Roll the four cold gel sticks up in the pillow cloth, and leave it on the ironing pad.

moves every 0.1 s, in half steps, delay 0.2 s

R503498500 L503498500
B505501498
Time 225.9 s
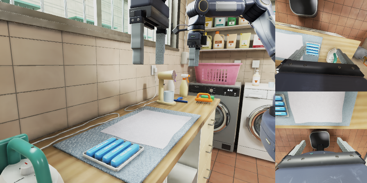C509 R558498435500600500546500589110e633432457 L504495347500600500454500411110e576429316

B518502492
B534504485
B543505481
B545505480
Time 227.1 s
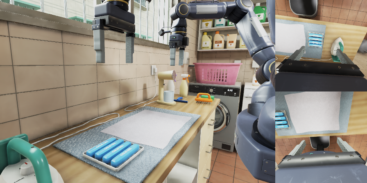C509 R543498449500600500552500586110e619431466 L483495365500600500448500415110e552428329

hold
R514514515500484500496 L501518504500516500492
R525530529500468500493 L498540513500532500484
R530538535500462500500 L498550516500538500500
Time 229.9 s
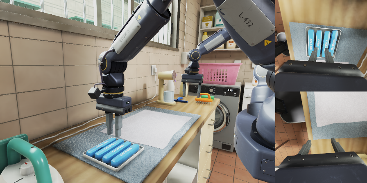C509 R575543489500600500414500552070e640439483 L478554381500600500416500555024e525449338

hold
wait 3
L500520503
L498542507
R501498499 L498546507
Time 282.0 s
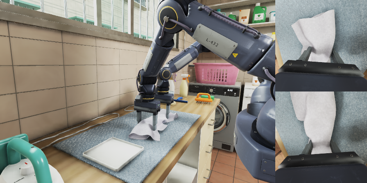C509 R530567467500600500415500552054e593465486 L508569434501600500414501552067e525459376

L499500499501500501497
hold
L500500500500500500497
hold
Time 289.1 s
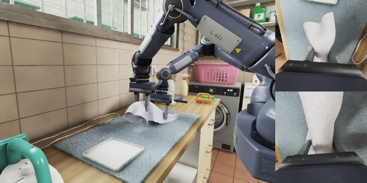C509 R526568467489598482415500552073e598470493 L502548437500600500415500552039e528453372

hold
R500500500500500500497
hold
R501498499500500500497
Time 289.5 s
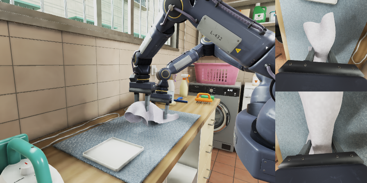C509 R526567467489598482415500552067e598470493 L502548437500600500415500552039e528453372

R501498499
R501498499501500501497
hold
R501498499500500500497
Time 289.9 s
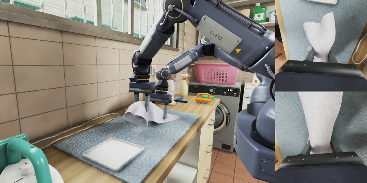C509 R526567468489598482415500552061e598470493 L502548437500600500415500552039e528453372

hold
R501500499500500500497
hold
hold
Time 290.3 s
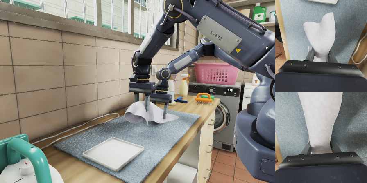C509 R526567468489598482415500552057e598470493 L502548437500600500415500552039e528453372

hold
R500498497
hold
hold
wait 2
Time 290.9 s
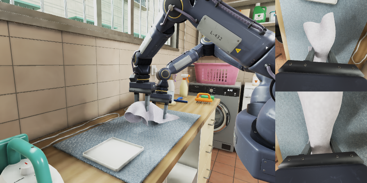C509 R526567467489598482415500552057e598470493 L502548437500600500415500552039e528453372

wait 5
R501498499500500500495
hold
hold
hold
hold
R501498499
hold
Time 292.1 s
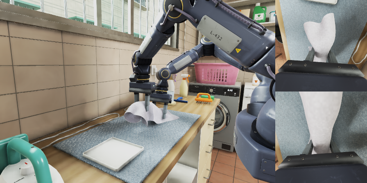C509 R525567467489598482415500552052e598470493 L502548437500600500415500552039e528453372

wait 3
R501500499501500501490
R501500499500500500490
R501500499500500500490
hold
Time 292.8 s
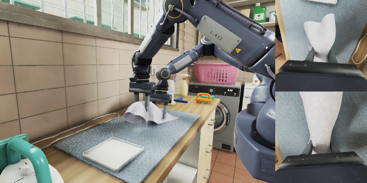C509 R525567467489598482415500552052e598469493 L502548437500600500415500552039e528453372

hold
hold
hold
hold
R501500499500500500494
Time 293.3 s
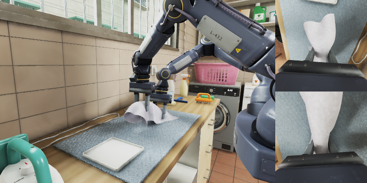C509 R526568467489598482415500552042e598470493 L502548437500600500415500552039e528453372

hold
R501500499500500500493
R501500499500500500504
hold
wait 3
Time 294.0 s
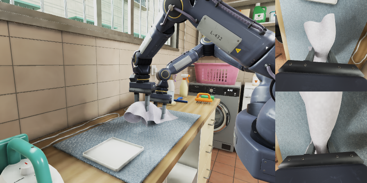C509 R526568467489598482415500552035e598470493 L502548437500600500415500552039e528453372

hold
hold
hold
R500498497501500501494
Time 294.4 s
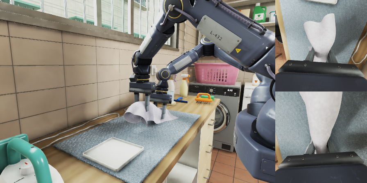C509 R526568467489598482415500552036e598470493 L502548437500600500415500552039e528453372

hold
R500498497500500500494
hold
hold
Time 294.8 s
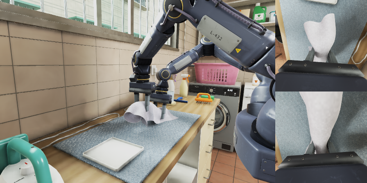C509 R525568467489598482415500552031e598470492 L502548437500600500415500552039e528453372

hold
R503500500500500500493
hold
R501500501
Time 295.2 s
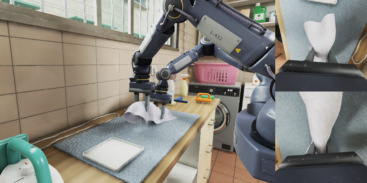C509 R525568467489598482415500552026e597470492 L502548437500600500415500552039e528453372

hold
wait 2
R501500499501498501495
hold
hold
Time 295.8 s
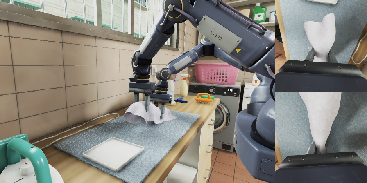C509 R525568467489598482415500552026e597470493 L502548437500600500415500552039e528453372

R501500499
hold
hold
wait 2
R499492499507500496500 L501502499
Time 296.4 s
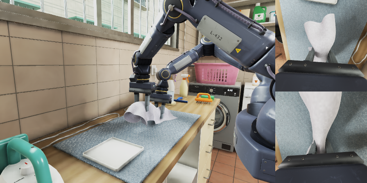C509 R525568467489598482414499552024e598470493 L502548437500600500415500552039e528453372

R497482500514500492500 L501508499
R494474500517500489500 L501512499
R494472500516500491500 L503512497
R496474501516500491500 L503512497
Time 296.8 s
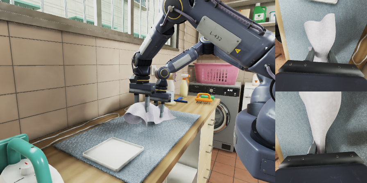C509 R525565467493599488414500552023e596468490 L502550437500600500415500552039e528453373

R496474501516500491500 L501510499
R497482500511500495500 L501506499
hold
hold
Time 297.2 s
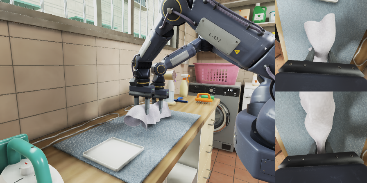C509 R523560468500600499414500552023e591464484 L502552437500600500415500552039e527455373

hold
hold
hold
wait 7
R513502493495500491500 L506514497
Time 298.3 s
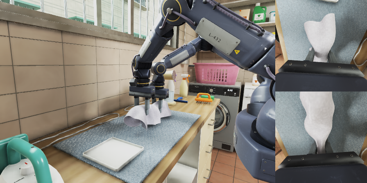C509 R523560468500600500414500552023e590463483 L502553437500600500415500552039e527455373

R524506491488500481500 L510530493
R529508487488500478500e490532512 L517536489
R532508484489500480500e491526508 L522530488
R533508483491500481500 L526526484
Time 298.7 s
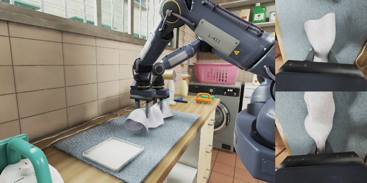C509 R526561467508600495415510552023e590465484 L504557436500600500415500552039e527456374

R532508484491500484500 L527520482
R527508485492500486500 L527518482
R527508485492500486500 L529516484
R524506488493500487500 L527514485
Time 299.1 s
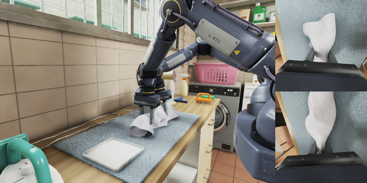C509 R533563463521597487417524550023e589469485 L509563433500600500415500552039e527456374

R520506489493500490500 L523512487
R519508491495500491500 L520514486
R517510489495500491521 L519516488500500500520
hold
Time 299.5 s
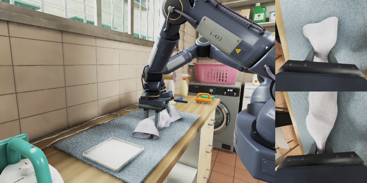C509 R537565461529594482419534549023e588472486 L514566430500600500415500552040e528454374

R503504497 L504504496
hold
hold
hold
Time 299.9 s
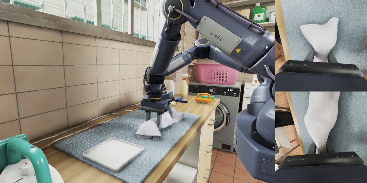C509 R539566460532593480421537548037e587474486 L515567429500600501415499552045e528454374

R501498499501500501517 L501498499500500500507
R497498503505500509500
R491498505511500517520 L501496499500500500507
R489498505512500522500
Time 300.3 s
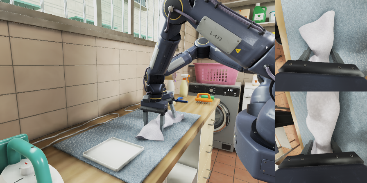C509 R539566460531593481420536548061e587473486 L515568429500600500415500552067e528454374

R487498507512500522520 L503496500500500500506
R487498507512500522500
R489498505512500522500 L500496500
R494498503
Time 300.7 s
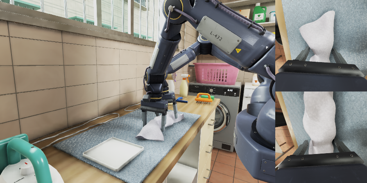C509 R536566462516598490416519551095e590468486 L516567429500600500415500552080e528454374

hold
hold
hold
R501498499501500501500
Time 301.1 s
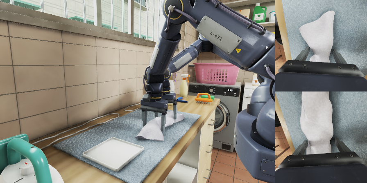C509 R535566463509599494415511551095e592465485 L515567429500600500415500552080e528454374

hold
hold
R504476502503500506500 L503474500
R507452502507500510500 L501450499
R511438506507500513500e540456498 L500438492
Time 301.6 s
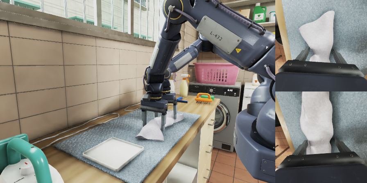C509 R535566463509599495415510551095e592464485 L515567429500600500415500552080e528454374

R518442513505500511500e545460504 L495440483
R530440532e556460507 L487438463
R540440545501500501500e562464507 L480440444
R548442554e566468509 L477442431
